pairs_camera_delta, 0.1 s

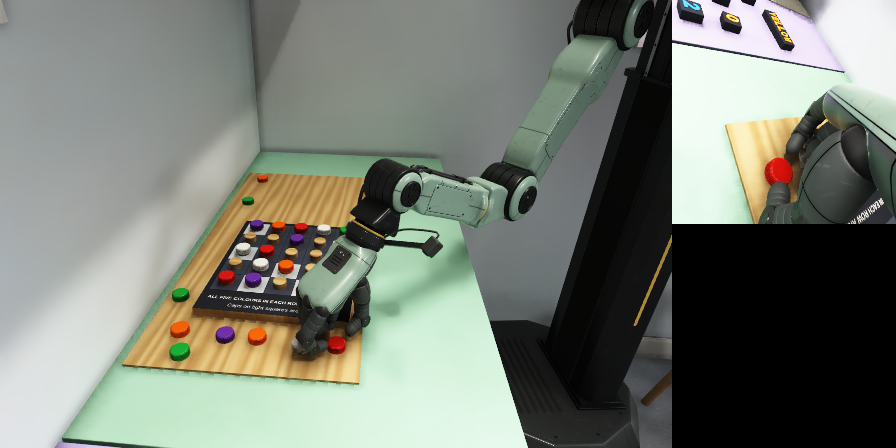R -1 187 721, -1 88 48, -79 29 -55, 22, tips 22 28 129, 23 85 130, 8 53 89, -13 49 80. Base. Camera 527, 1 -88 -48

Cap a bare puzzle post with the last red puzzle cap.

position x=+0 y=+8 z=+5 grip=-4 thumb thumb_x=+0 thumb_y=+4 thumb_z=+0 index index_x=+0 index_y=-3 index_z=+0 middle middle_x=+0 middle_y=+0 middle_z=+0 ring ring_x=+0 ring_y=+0 ring_z=+0
